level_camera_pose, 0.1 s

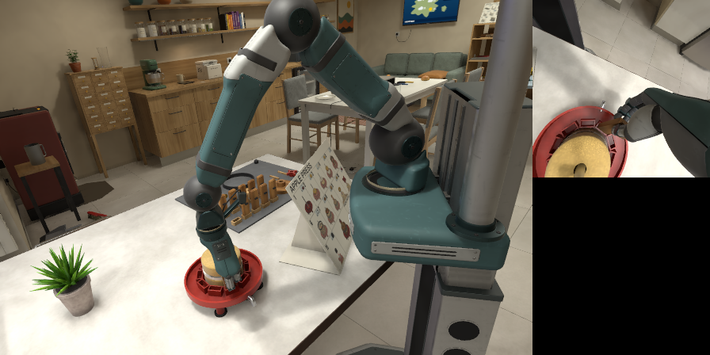R -142 515 605, -18 80 57, 32 60 -74, 10, tips 15 43 124, 24 68 125, 6 69 124. Base. Camera 656, -4 42 91, 100 9 0
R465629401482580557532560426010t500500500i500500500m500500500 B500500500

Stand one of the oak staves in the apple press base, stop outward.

R464629401482580557533560427000t501504499i500497499m500498499
